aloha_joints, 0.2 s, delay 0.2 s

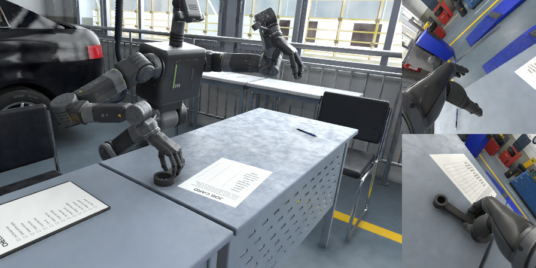R joints -19 63 24 123 69 -61 -4, 387 -383 767, 1 0 -100, 92 40 0, 15, tips 16 37 124, 21 67 125, 4 67 125, -12 75 122, -28 77 109. L joints 100 16 -50 92 53 -114 55, 549 62 1078, 0 0 -100, -100 0 0, 96, tips 15 12 123, 21 -106 124, 4 -106 125, -13 -107 122, -28 -104 102. Torso joints 190. Camera 1092 -1126 1259, -58 75 -33, 78 63 5
[1.739, 0.281, -0.878, 1.604, 0.920, -1.992, 0.960, 1.00, 0.015, 0.012, 0.123, 0.021, -0.106, 0.124, 0.004, -0.106, 0.125, -0.013, -0.107, 0.122, -0.028, -0.104, 0.102, -0.330, 1.105, 0.426, 2.147, 1.210, -1.057, -0.075, 0.15, 0.016, 0.037, 0.124, 0.021, 0.067, 0.125, 0.004, 0.067, 0.125, -0.012, 0.075, 0.122, -0.028, 0.077, 0.109, 0.190]

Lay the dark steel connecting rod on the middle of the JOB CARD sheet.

[1.739, 0.283, -0.877, 1.607, 0.921, -1.993, 0.961, 1.00, 0.015, 0.012, 0.123, 0.021, -0.106, 0.124, 0.004, -0.106, 0.125, -0.013, -0.107, 0.122, -0.028, -0.104, 0.102, -0.326, 1.125, 0.476, 2.164, 1.248, -1.103, -0.055, 0.00, 0.018, 0.056, 0.116, 0.021, 0.056, 0.122, 0.004, 0.062, 0.123, -0.012, 0.073, 0.122, -0.028, 0.076, 0.109, 0.190]
